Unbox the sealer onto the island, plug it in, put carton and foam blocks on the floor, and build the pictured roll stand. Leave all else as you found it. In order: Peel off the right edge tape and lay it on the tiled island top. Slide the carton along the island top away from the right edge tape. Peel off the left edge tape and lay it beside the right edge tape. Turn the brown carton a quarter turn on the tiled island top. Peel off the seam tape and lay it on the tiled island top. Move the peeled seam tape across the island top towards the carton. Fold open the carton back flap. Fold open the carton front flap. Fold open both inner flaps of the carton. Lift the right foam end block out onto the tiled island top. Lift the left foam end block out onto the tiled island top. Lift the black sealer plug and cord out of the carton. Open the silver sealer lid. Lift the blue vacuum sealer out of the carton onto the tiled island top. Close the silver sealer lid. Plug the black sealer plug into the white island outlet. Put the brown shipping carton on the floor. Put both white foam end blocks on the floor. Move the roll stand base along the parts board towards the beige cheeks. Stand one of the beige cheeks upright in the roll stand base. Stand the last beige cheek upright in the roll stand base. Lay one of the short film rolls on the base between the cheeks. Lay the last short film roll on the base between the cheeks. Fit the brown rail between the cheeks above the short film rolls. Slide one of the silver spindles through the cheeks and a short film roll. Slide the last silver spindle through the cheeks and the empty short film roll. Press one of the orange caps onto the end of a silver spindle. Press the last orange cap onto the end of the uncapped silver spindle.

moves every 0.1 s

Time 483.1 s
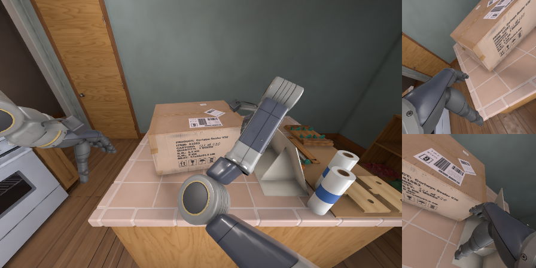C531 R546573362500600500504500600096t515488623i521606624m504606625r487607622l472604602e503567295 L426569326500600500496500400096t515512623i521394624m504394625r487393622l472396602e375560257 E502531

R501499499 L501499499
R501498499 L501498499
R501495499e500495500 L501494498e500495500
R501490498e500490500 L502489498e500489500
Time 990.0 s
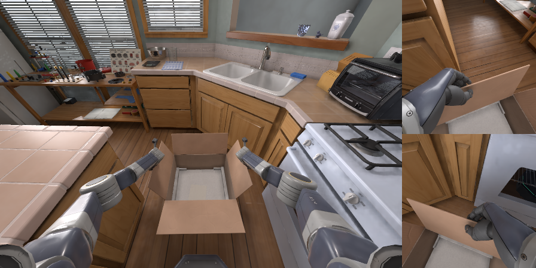C541 R570688394472584546595531501000t515549622i521563624m504563625r487563621l472584609e575603301 L428688392527584547595469501008t516448621i521416628m505434624r487423621l472419610e423604299 E500541

R500517498e497520501 L500517499e502519502
R500516498e499519501 L500515498r500499500e501519501
R500514498e501518501 L500513498e499518501
R500510499e502517501 L499511498e498516501
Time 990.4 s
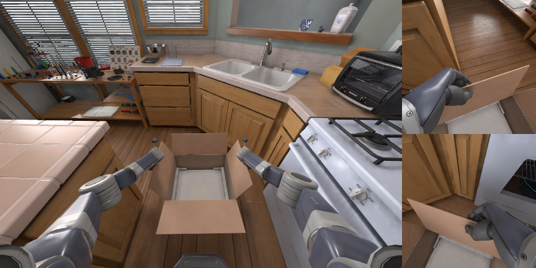C541 R570688394472584547595531501000t515549622i521563624m504563625r487563621l472584609e575603301 L428688392527584547595469501008t516448621i521416628m505434624r487423621l472419610e422604299 E500541

R500507499e500512501 L499508499t501491496r500501500e500512501
R501504498e497507501 L500504499e502508502
R501502498e496503501 L501501499e504503502
Lr500499500
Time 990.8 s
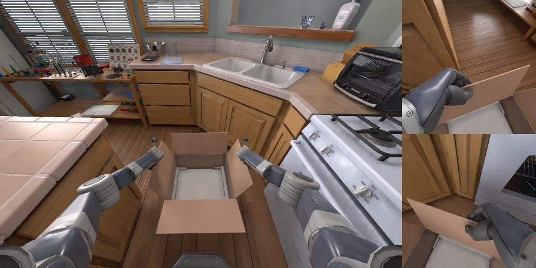C541 R570687394472584546595531501000t515549622i521563624m504563625r487563621l472584609e576602301 L428687393527584547595469501008t516448621i521416628m505434624r488424621l472419610e421604299 E500541

hold
L499498498
Rt502517492i499488496r501497499 Lr500501500
hold
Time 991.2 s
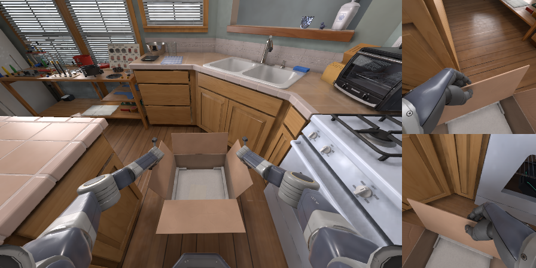C541 R570687394472584546595531501000t515549622i521563624m504563625r487563621l472584609e576602301 L427687393527584547595469501008t516448621i521416628m505434624r487423621l472419610e421604299 E500541

L500499498
R500502498e498504501 L500502498r500499500e502504501
R500509498e498511501 L500509499e502511501
R500516498e498518501 L500516499e502517502
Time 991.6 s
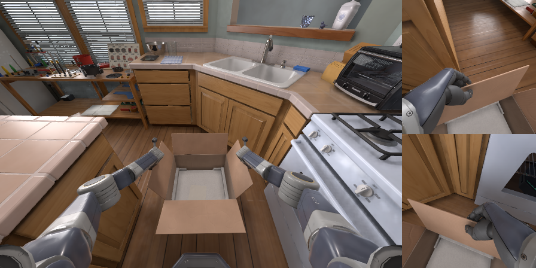C541 R570687394472584547595531501000t515549622i520563624m504563625r488563621l472584609e576602301 L427687393527584547595469501008t516448621i521416628m505434624r487423621l472419610e421604299 E500541

R501521499e496521501 L500521499r500501500e504521502
R501525499e492523502 L500524499e507522502
R500522498e494522501 L500522498e505521501
R500517498e498520501 L500518498r500499500e502520501
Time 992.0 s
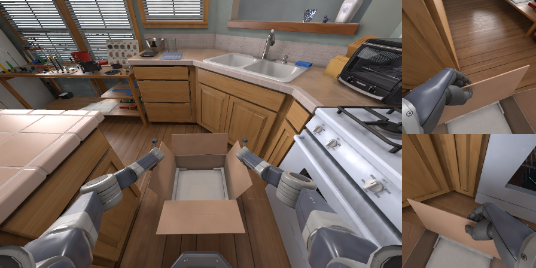C541 R570689394472584546595531501000t515549622i520563624m504563625r488563621l472584609e574603301 L428689393527584547595469501008t516448621i521416628m505434624r488424621l472419610e423604299 E500541

R501515499e499519501 L499516498e501519501
R500518499e497520501 L499518498e502520501
R500519499e497520501 L500519499r500501500e503520501
R500518498e499520501 L500518499e502520501
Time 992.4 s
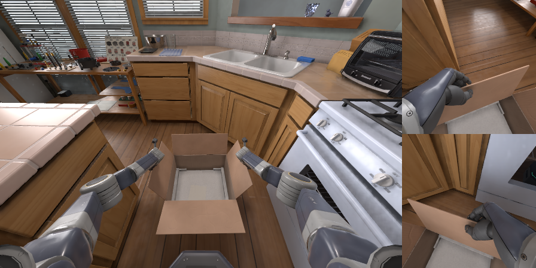C541 R570689394472584546595531501000t515549622i520563624m504563625r488563621l472584609e574603301 L428689393527584547595469501008t516448621i521416628m505434624r487423621l472419610e423604300 E500541

R501517499e499520501 L500517499e501520501
R500516499e500521500 L499516498r500499500e500520501
R500512498e503519500 L500513498e497519500
R500506498e501511500 L500506499e500512501
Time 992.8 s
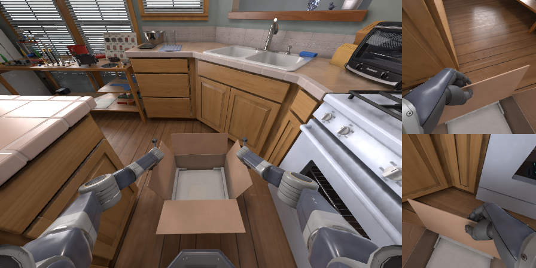C541 R570688394472584547595531501000t515549622i520563624m504563625r488563621l472584609e576604301 L428688392527584547595469501008t516448621i521416628m505434624r487423621l472419610e422605299 E500541

Rt502518491m501493498r500498499e498503501 Lr500501500e502503501
L500497499
hold
Lr500499500
hold
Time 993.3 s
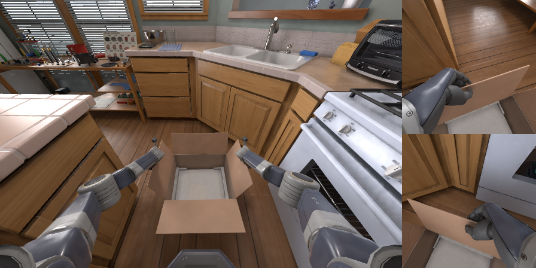C541 R570687394472584547595531501000t515549622i520563624m505563625r488563621l472584609e576602301 L428687393527584547595469501008t516448621i521416628m505434624r487423621l472419610e422604299 E500541

R501502498t505530480i500480492m500489495r500496499l500499500 L500502498t504477486i499510500m500516492l500501500
R501509498t507540470i500474488m500485494r500494498l500498500 L500508498t506467476i499518499m500519490r500502500l500502500
R500513499t507540469i500473487m500485493l500498500 L499513498i500517498m500520489r500504500
R499515499l500498500 L499515499t506466479i500518493m502532486r500507499l500502500
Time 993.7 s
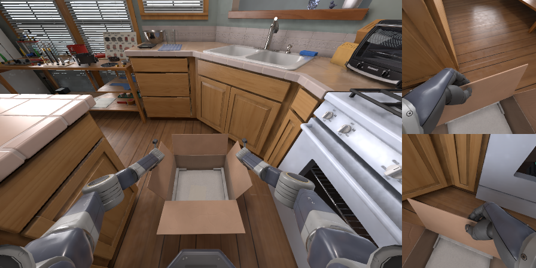C541 R570691394472584546595531501000t515550621i519563624m504563625r487563621l472582610e572604302 L427691393527584547595469501000t516443619i520429628m503431624r487425621l472421610e425605300 E500541

R499513499t508539469m501484493l500498500 L500514499m503534486r500507499l500502500
R500511498l500498500 L501511499t507466477i500513494r501507499l500502500
R498510498t504522487i501486495m501492497r500497499l500499500 L504511499t503482490i500507499m502518494r500501500l500501500
Rt500499500i500499500m499500500r500500501l500501500 Lt500501499i500501501m500500498r500497500l500499500
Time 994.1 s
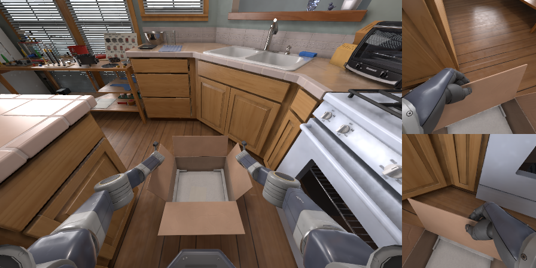C541 R572695396473584547595530501000t515551621i518563624m504563625r487563621l472580609e563605305 L426695394525584548596471502000t516442621i520429626m502431626r488430621l472423609e432606303 E500541

Rt500498500i500501500m499501500r500502500l500503500 Lt500503499i500500501m500499498r500495500l500497500
Rt500497500i500502500m500502500r500503500l500504500 Lt500504500i500499500m500499499r500495500l500495500
Rt500497500i500503500m500504500r500504500l500505500 Lt500504500i500497500m500497500r500495500l500495500
Rt500486501i500509500m500508500r500508500l501505500 Lt500516502i500494499m500493500r500492501l500492500
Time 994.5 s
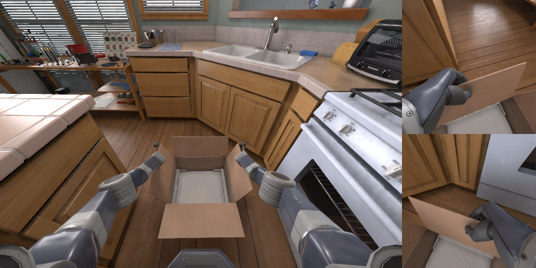C541 R570697394472584546595531501005t515547621i518567624m504566625r487567621l472584610e561605303 L428697393526584547595470501004t515447620i520427626m502428625r487424621l472417610e433606302 E500541

Rt500473503i501517501m500515500r500514501l501511497 Lt500534503i500489499m501485500r500488501l499485496
Rt500468502i502522501m500520500r500517501l500515494 Lt500538503i501485499m501480500r500480500l500482493
Rt500477501i502515500m501514500r500514500l500511496 Li501491500m501487500r500486500l501490496
Rt500487500i502505500m501504500r500506500l500507497 Lt500514501i501499500m501497500r500495500l500494497
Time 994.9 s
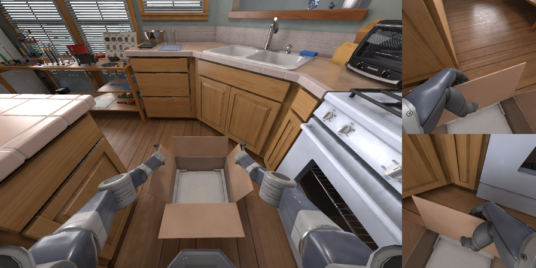C541 R570697395472584547595531501058t515515624i520589625m504586625r487585622l472600605e562605303 L428697393527584547595469501059t515485624i521412626m503409625r487404622l472399604e433606302 E500541

Ri501498500m500498500r500500499l500503498 Li500504500m501504500r500503500
Ri500495500r500498500l499503498 Lm501506500r500505500
Ri500496500l499502499 Lt500501500m500505500r500506500
Rl499503498 Lr500506500
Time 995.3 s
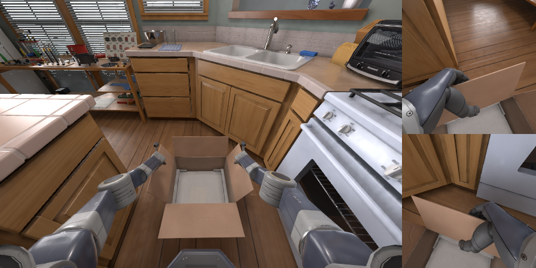C541 R570697395472584547595531501061t515510624i521586625m504585625r487585621l472601604e562605303 L428697393527584547595469501061t515490625i521416626m504413625r487408622l472398604e433606302 E500541

Lr500506500
hold
hold
hold
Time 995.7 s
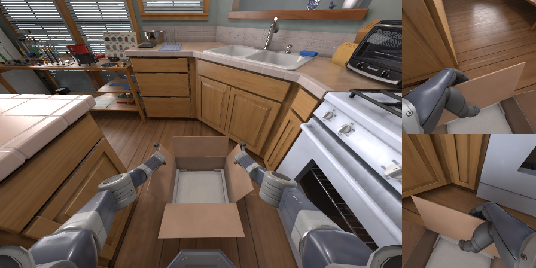C541 R570697394472584547595531501060t515509624i521585625m504585625r487584622l472601604e562605303 L428697393527584547595469501060t515491625i521416626m504415625r487415622l472398604e433606302 E500541

R500494499l499504498 L500494498
R500486499l499505497 L500486498l501500500
R500476498l500503498 L500476499
R500468498l500501500 L500467499
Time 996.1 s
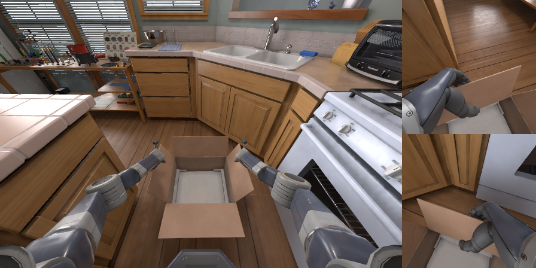C541 R570692394472584547595531501060t515509624i521585625m504585625r487585622l472603603e571604302 L428691393526584547595469501060t515491625i521416626m504415625r487415622l472398603e426605300 E500541

R500463499l500499500e530488497 L500463499l500502501e473489496
R500462499l500498501e525486499 L500463499l500503502e477487498
R500467499l500497502 L500468499l500504502
R500474499l500496503 L500475499l500505502
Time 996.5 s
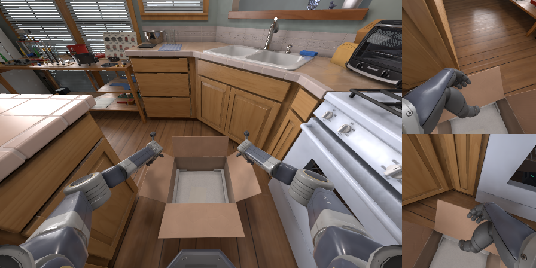C541 R570676394472584547595531501060t515509624i521585625m504585625r487585622l472601604e583599300 L428676393526584547595469502060t515491625i521416626m504415625r487415622l473401605e415600299 E500541

R500483499l500495503 L500483499l500504502
Rl500495502 Ll500503502
Rl500495502 L500498500l500503501
R499499500l500496502 Ll500505502
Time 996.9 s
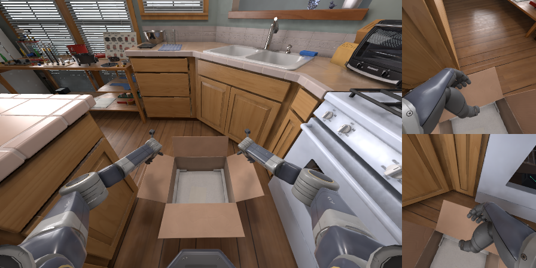C541 R570672394472584547595531501060t515509624i521585625m504585625r487585622l473591609e585598300 L427672393526584547595469501060t515491625i521416626m504415625r487415622l473409608e413599298 E500541

Rl500498501
Rl500496500 Ll499502500
hold
R500500501l500498500 L500499500
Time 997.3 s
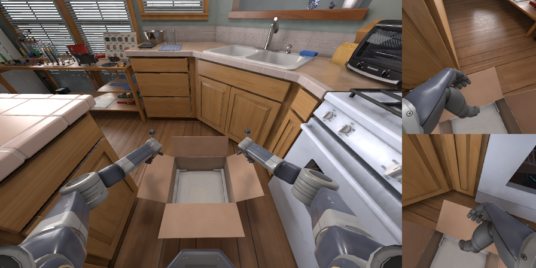C541 R570671394472584547595531501060t515509624i521585625m504585625r487585622l473587609e585598300 L427672393526584547595469501060t515491625i521416626m504415625r487415622l473414610e413599298 E500541

Ll500499499
L501499500
hold
Ll499498499
Ll499496499
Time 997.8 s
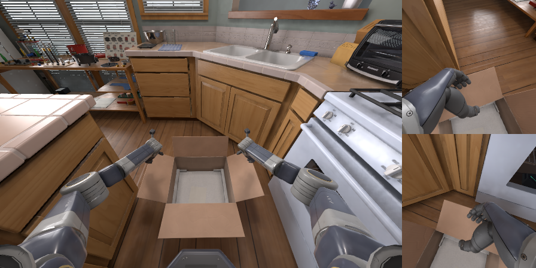C541 R570672395472584547595531501060t515509624i521585625m504585625r487585622l473587609e584597300 L428671393527584547595469501060t515491625i521416626m504415625r487415622l474417611e414599299 E500541

R500496499 L499497499l499497499
R500492499e498491501 L500492499l499496499e501492501
R500487499e497485502 L500486499e502485501
R500482499e497482501 L500482499e502481501
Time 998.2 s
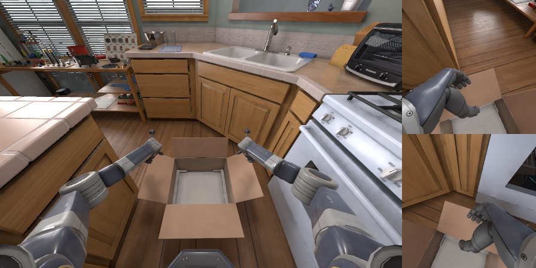C541 R570672395472584547595531501060t515509624i521585625m504585625r487585622l473587609e585598300 L428671393526584547595469501060t515491625i521416626m504415625r487415622l473414610e413600299 E500541

R500479499e498481501 L500479499e501480501
R500475499e500479501 L500475499e500479501
R500475499e500479501 L500475499e500479501
R500478499e499480501 L500478499e501480501
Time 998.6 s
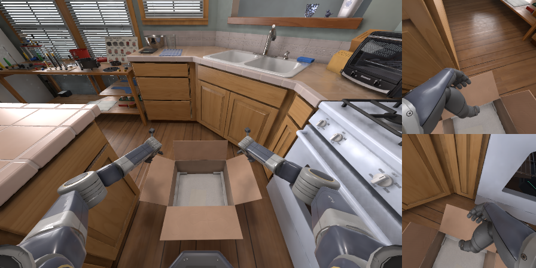C541 R570670395472584547595531501060t515509624i521585625m504585625r487585622l473587609e585598300 L428670393526584547595469501060t515491625i521416626m504415625r487415622l473414610e413600299 E500541

R499480499e498481501 L500480499e502481501
R499480499e498481501 L500480499e502481501
R500480499e498481501 L500481499e502481501
R500481499e497481501 L500482499e502481501
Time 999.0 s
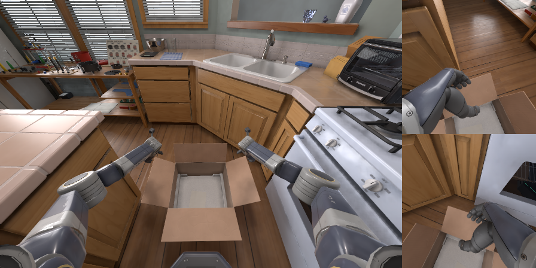C541 R570670395472584547595531501060t515509624i521585625m504585625r487585622l473587609e585598300 L427670393526584547595469501060t515491625i521416626m504415625r487415622l473414610e413600298 E500541

R500480499e498481501 L500480499e502481501
R500481499e498481501 L501480499e502481501
R500481499e497482501 L500481499e502481501
R500480499e498481501 L500480499e502481501
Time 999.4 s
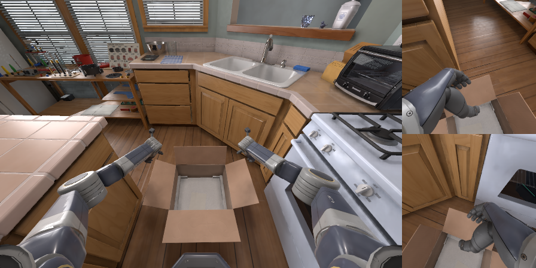C541 R570670395472584547595531501060t515509624i521585625m504585625r487585622l473587609e585597300 L428670393526584547595469501060t515491625i521416626m504415625r487415622l473414610e413598298 E500541

R500480499e498481501 L500480499e502481501
R500480499e498481501 L500480499e502481501
R500480499e498481501 L500480499e502481501
R500480499e498481501 L500480499e502481501
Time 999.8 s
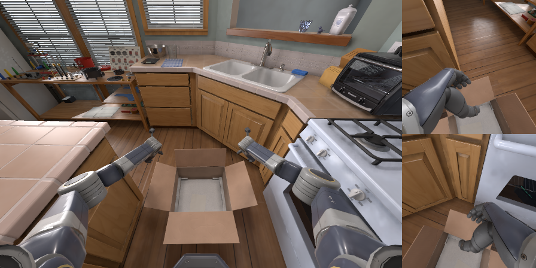C541 R570670395472584547595531501060t515509624i521585625m504585625r487585622l473587609e585598300 L428670393526584547595469501060t515491625i521416626m504415625r487415622l473414610e413600298 E500541

R500480499e498481501 L500481499e502481501
R500480499e498481501 L500481499e502481501
R500481499e497481501 L500481499e502481501
R500481499e497481501 L500480499e502481501
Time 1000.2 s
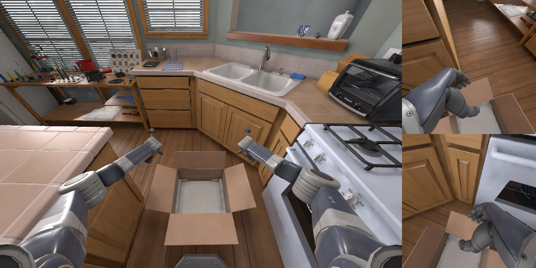C541 R570670395472584547595531501060t515509624i521585625m504585625r487585622l473587609e585598300 L428670393526584547595469501060t515491625i521416626m504415625r487415622l473414610e413600298 E500541

R500481499e497481501 L500480499e502481501
R500483499e496482501 L500483499e503481501
R500487498e495484501 L500488499e505484502
R500493498e496490501 L501493499e504491501
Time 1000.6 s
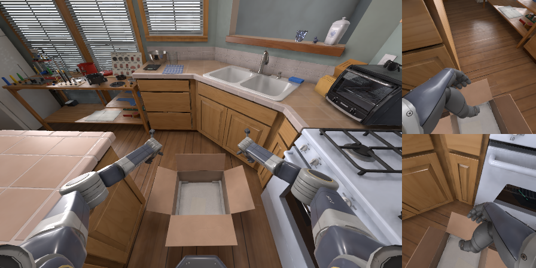C541 R570672395472584547595531501060t515509624i521585625m504585625r487585622l473587609e585598300 L428672393527584547595469501060t515491625i521416626m504415625r487415622l473414610e413600298 E500541

Le502497501
hold
hold
hold
R500498499
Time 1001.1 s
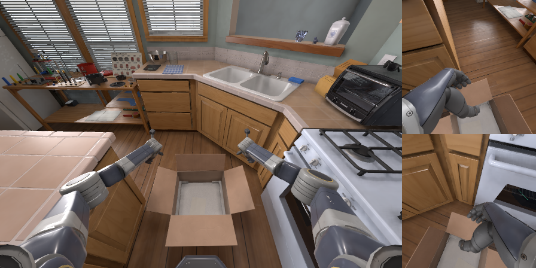C541 R570672394472584547595531501060t515509624i521585625m504585625r487585622l473587609e585597300 L428672393526584547595469501060t515491625i521416626m504415625r487415622l473414610e413599298 E500541

B499500500
B495500500
B489500500
B483500500
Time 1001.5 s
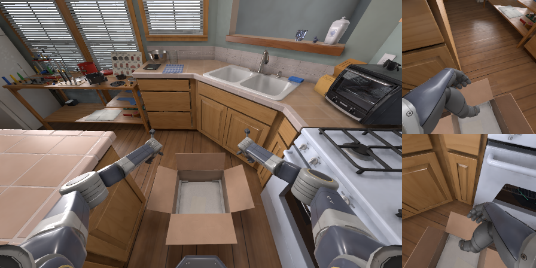C541 R570672394472584546595531501060t515509624i521585625m504585625r487585622l473587609e585597300 L428672392526584547595469501060t515491625i521416626m504415625r487415622l473414610e413599298 E500541

B477501500
B471501500
B466501499
B461501499
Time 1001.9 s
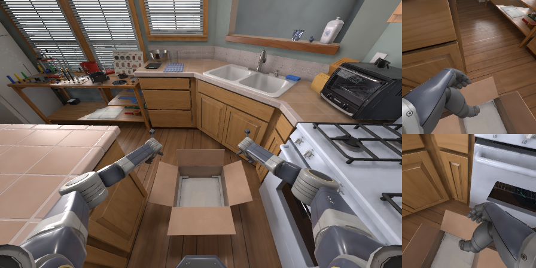C541 R570672394472584547595531501060t515509624i521585625m504585625r487585622l473587609e585597302 L428672393526584547595469501060t515491625i521416626m504415625r487415622l473414610e413599300 E500541

B457501500
B452501500
B447502500
B443502499
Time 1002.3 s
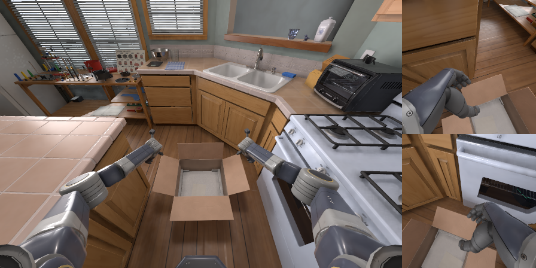C541 R570672394472584546595531501060t515509624i521585625m504585625r487585622l473587609e585597303 L428672393526584547595469501060t515491625i521416626m504415625r487415622l473414610e413599301 E500541

B440502499
B438501500
B435501500
B432502499
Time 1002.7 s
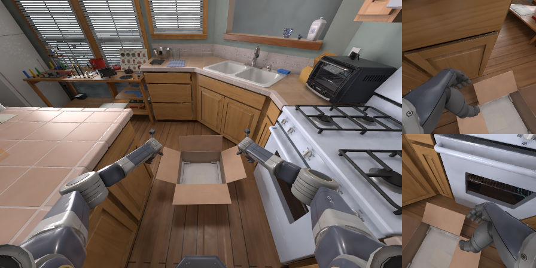C541 R570672394472584546595531501060t515509624i521585625m504585625r487585622l473587609e585597304 L428672393526584547595469501060t515491625i521416626m504415625r487415622l473414610e413599302 E500541

B430502499
B430502500
B429502500
B429502499
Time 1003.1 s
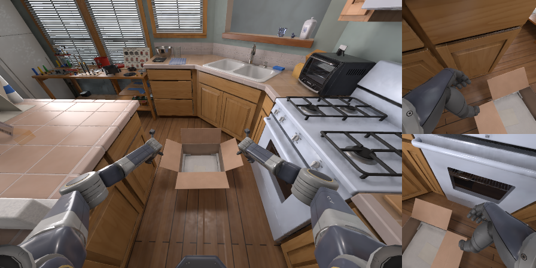C541 R570672394472584547595531501060t515509624i521585625m504585625r487585622l473587609e585597304 L428672393526584547595469501060t515491625i521416626m504415625r487415622l473414610e413599302 E500541

B429502499
B430502499
B431502499
B433502500
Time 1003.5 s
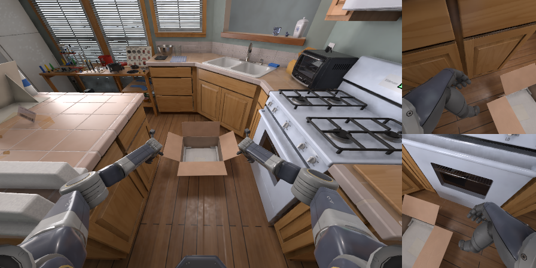C541 R570672395472584547595531501060t515509624i521585625m504585625r487585622l473587609e585597304 L428671393526584547595469501060t515491625i521416626m504415625r487415622l473414610e413599302 E500541

B435502500
B438501499
B441501499
B445502500
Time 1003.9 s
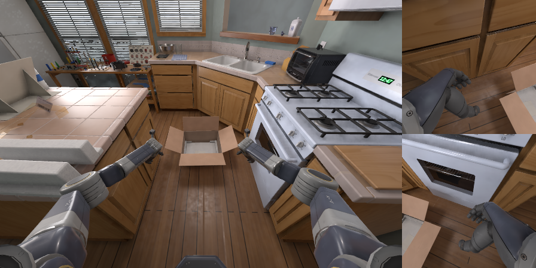C541 R570672395472584547595531501060t515509624i521585625m504585625r487585622l473587609e585597304 L428671393526584547595469501060t515491625i521416626m504415625r487415622l473414610e413599302 E500541

B449502500
B453501499
B457501499
B462501500
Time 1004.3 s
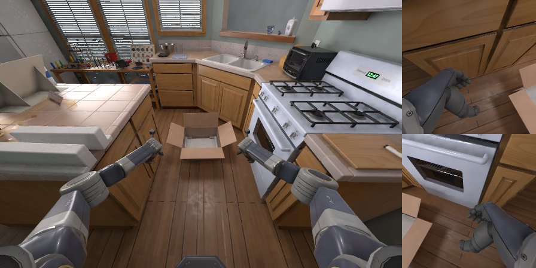C541 R570672395472584547595531501060t515509624i521585625m504585625r487585622l473587609e585597303 L428671393526584547595469501060t515491625i521416626m504415625r487415622l473414610e414599301 E500541

B468501500
B474500500
B479500500
B485500500
